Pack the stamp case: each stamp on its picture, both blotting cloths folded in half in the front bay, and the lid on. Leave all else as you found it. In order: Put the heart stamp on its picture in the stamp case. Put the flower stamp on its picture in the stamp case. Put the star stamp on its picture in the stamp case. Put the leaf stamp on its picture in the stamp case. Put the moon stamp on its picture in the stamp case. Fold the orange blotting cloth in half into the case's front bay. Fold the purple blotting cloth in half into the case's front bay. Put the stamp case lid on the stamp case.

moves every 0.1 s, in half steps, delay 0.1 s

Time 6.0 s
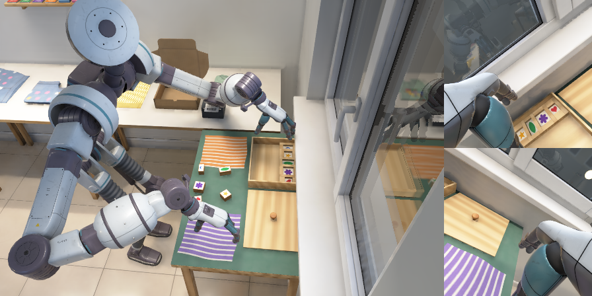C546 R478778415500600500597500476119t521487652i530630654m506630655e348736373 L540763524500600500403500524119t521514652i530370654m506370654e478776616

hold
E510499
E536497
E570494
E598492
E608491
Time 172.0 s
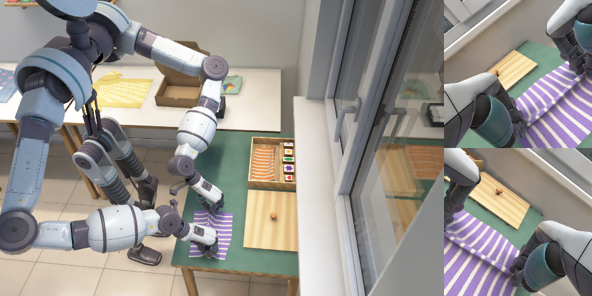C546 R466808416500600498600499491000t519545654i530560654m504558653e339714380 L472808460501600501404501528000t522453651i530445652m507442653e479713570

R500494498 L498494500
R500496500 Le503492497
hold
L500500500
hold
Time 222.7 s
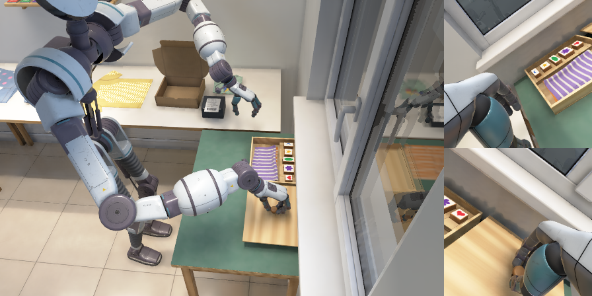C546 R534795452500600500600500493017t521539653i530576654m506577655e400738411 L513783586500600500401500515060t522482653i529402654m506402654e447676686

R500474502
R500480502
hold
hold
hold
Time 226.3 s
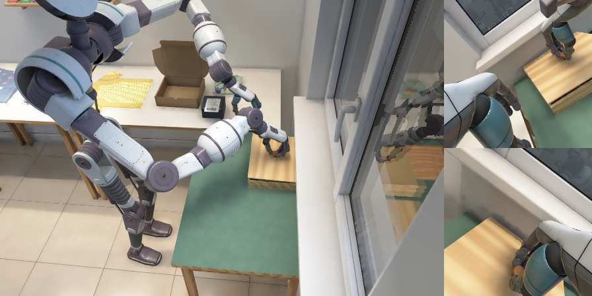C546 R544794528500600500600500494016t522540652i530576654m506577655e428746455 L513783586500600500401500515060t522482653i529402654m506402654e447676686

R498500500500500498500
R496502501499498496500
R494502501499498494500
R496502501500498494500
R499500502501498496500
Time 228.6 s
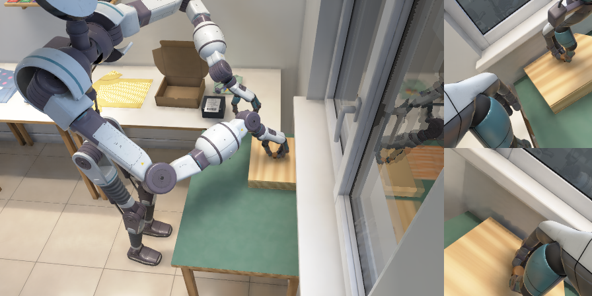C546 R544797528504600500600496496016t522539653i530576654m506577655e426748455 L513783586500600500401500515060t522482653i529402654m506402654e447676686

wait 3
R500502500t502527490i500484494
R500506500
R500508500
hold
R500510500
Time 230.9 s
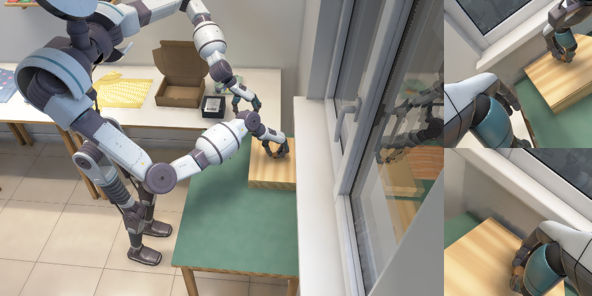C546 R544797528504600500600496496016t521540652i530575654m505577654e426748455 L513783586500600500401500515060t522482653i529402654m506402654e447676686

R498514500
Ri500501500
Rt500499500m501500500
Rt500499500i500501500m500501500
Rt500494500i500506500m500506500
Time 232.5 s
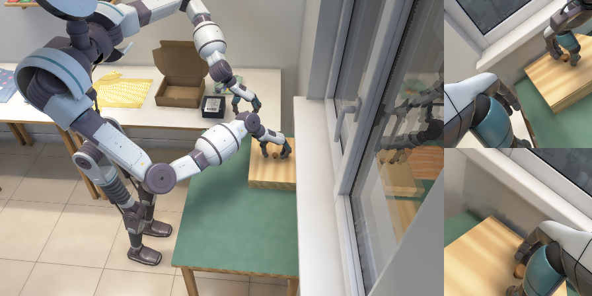C546 R544799528504600500600496496052t521522653i530594655m506594654e426749455 L513783586500600500401500515060t522482653i529402654m506402654e447676686

hold
R500486500t500498500i500502499m500502500
R500472500t500494500i500506499m500506500
R496450501t500491501i500509500m500509500
R488442501
R474440488498498500500
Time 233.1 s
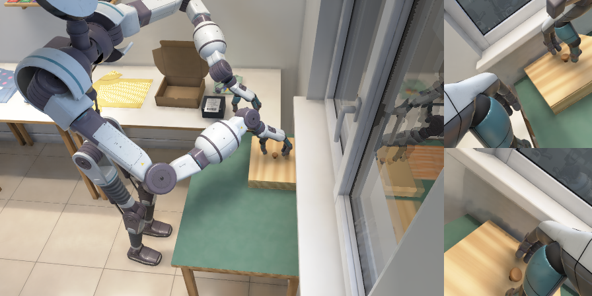C546 R543790528504600500600496496068t521514653i530602655m505603654e427747453 L513783586500600500401500515060t522482653i529402654m506402654e447676686

R460450473499496502500e488488453
R450466457501496504500e477492440
R445476446501496506500
R442486442500496506500
R445486444500496506500
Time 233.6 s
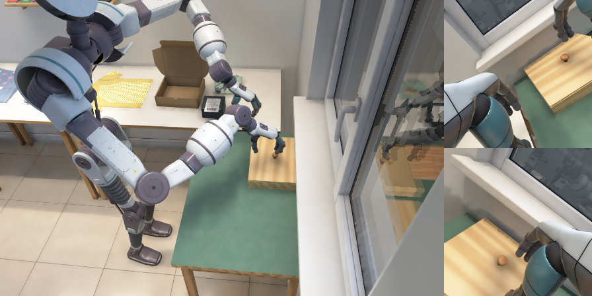C546 R530781517502600499600498499071t521512654i530603655m505604654e420746439 L513783586500600500401500516060t522482653i529402654m506402654e447676686

R442492442501496504500
R442496440501494504500
R441498438500492502500e448490431
R444498440500490502500
R441500438500490502500
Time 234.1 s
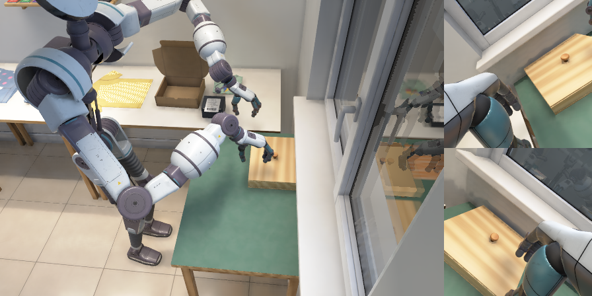C546 R515780503501600500600499505071t521512654i530603655m505604654e406745422 L513783586500600500401500515060t522482653i529402654m506402654e447676686

R442498440500490502500
R442498440500492502500
R441498438500492502500
R443498436500492502500
R445500435500490502500e435464438
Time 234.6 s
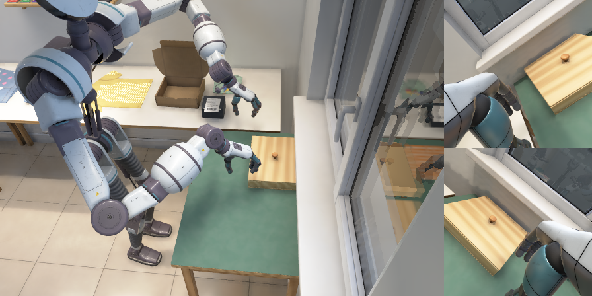C546 R500779487501600500599499513071t521512654i530603655m505604654e389741406 L513783586500600500401500515060t522482653i529402654m506402654e447676686

R450500440500492502500
R454500448500492502500
R463502460500494502500
R474500469
R485500483
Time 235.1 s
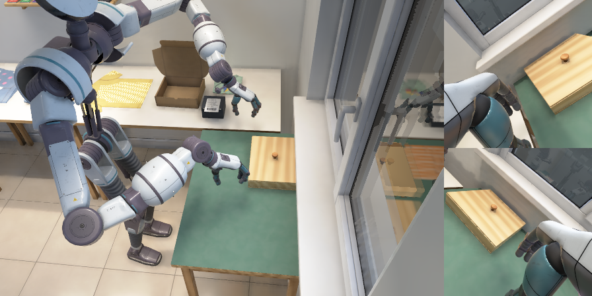C546 R490779475501600500598500519071t521512654i530603655m505604654e376733395 L513783586500600500401500515060t522482653i529402654m506402654e447676686

hold
hold
hold
hold
hold
hold
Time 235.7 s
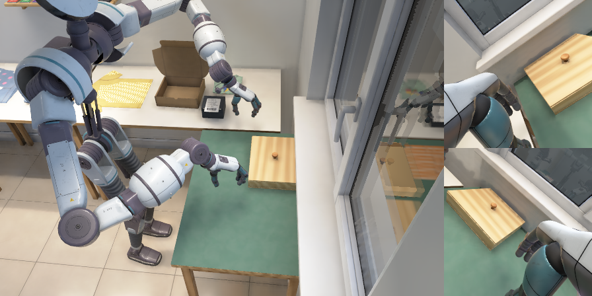C546 R489779474500600500598500519071t521512654i530603655m505604654e375733395 L513783586500600500401500515060t522482653i529402654m506402654e447676686

hold
hold
hold
hold
R500500500500498500500
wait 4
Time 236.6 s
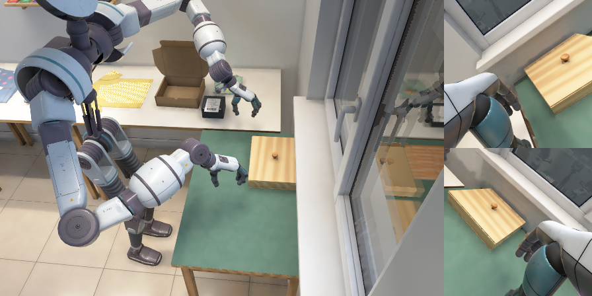C546 R489779474500600500598500520071t521512654i530603655m505604654e375733395 L513783586500600500401500515060t522482653i529402654m506402654e447676686

done
